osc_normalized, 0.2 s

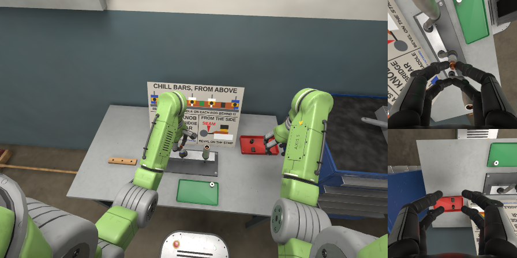R 464 -283 1042, 0 0 -100, -1 100 0, 35, tips 18 -26 146, 18 26 146, -18 26 146, -18 -25 146. L 485 109 983, 0 0 -100, -91 41 0, 9, tips 19 12 146, 18 -12 146, -18 -6 143, -18 6 143. Base. Head 5 55. Camera 106 6 1652, 57 5 -82, 9 -100 0

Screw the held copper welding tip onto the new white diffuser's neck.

[0.000, 0.000, 0.000, 0.000, 0.000, 0.000, 0.43, 0.000, 0.000, 0.000, 0.000, 0.000, 0.000, 0.000, 0.000, 0.000, 0.000, 0.000, 0.000, 0.015, -0.013, -0.005, -0.012, 0.000, -0.235, 1.00, 0.000, 0.000, 0.000, 0.000, 0.000, 0.000, 0.000, 0.000, 0.000, 0.000, 0.000, 0.000, 0.000, 0.000, 0.000, 0.000, 0.000]
